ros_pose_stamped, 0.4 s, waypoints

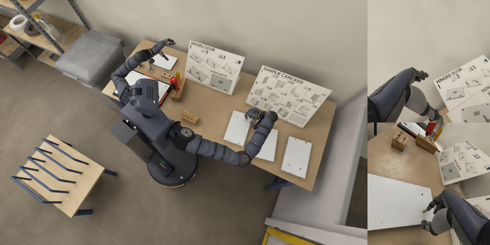R 503 -415 56, 0 0 -100, 22 98 0, 15, tips 15 26 125, 15 68 125, 7 43 74, -10 40 66, -22 39 60. L 498 261 313, 60 -31 -74, -78 -3 -62, 96, tips 15 12 123, 21 -106 124, 4 -106 125, -13 -107 122, -28 -104 102. Base. Camera -111 -519 1282, 24 34 -91, 64 -76 -11
right_pose: {position: {x: 0.5029, y: -0.4152, z: 0.0560}, orientation: {x: 0.109, y: 0.994, z: -0.001, w: 0.000}}
right_gripper: {position: 0.0147}
right_thumb: {thumb_x: 0.0153, thumb_y: 0.0259, thumb_z: 0.1246}
right_index: {index_x: 0.0152, index_y: 0.0679, index_z: 0.1255}
right_middle: {middle_x: 0.0066, middle_y: 0.0433, middle_z: 0.0743}
right_ring: {ring_x: -0.0096, ring_y: 0.0404, ring_z: 0.0657}
right_little: {little_x: -0.0217, little_y: 0.0393, little_z: 0.0599}
left_pose: {position: {x: 0.4981, y: 0.2614, z: 0.3133}, orientation: {x: -0.633, y: 0.685, z: -0.339, w: 0.124}}
left_gripper: {position: 0.0960}
left_thumb: {thumb_x: 0.0150, thumb_y: 0.0120, thumb_z: 0.1231}
left_index: {index_x: 0.0211, index_y: -0.1057, index_z: 0.1242}
left_middle: {middle_x: 0.0040, middle_y: -0.1062, middle_z: 0.1253}
left_ring: {ring_x: -0.0126, ring_y: -0.1069, ring_z: 0.1215}
left_little: {little_x: -0.0281, little_y: -0.1044, little_z: 0.1022}
base: {forward: 0.0000, left: 0.0000, turn_left: 0.000}

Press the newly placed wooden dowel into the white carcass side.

right_pose: {position: {x: 0.5028, y: -0.4170, z: 0.0419}, orientation: {x: 0.109, y: 0.994, z: -0.003, w: -0.001}}
right_gripper: {position: 0.0146}
right_thumb: {thumb_x: 0.0154, thumb_y: 0.0258, thumb_z: 0.1246}
right_index: {index_x: 0.0153, index_y: 0.0676, index_z: 0.1255}
right_middle: {middle_x: 0.0065, middle_y: 0.0436, middle_z: 0.0738}
right_ring: {ring_x: -0.0097, ring_y: 0.0411, ring_z: 0.0649}
right_little: {little_x: -0.0215, little_y: 0.0393, little_z: 0.0600}
left_pose: {position: {x: 0.4988, y: 0.2606, z: 0.3131}, orientation: {x: -0.633, y: 0.685, z: -0.339, w: 0.124}}
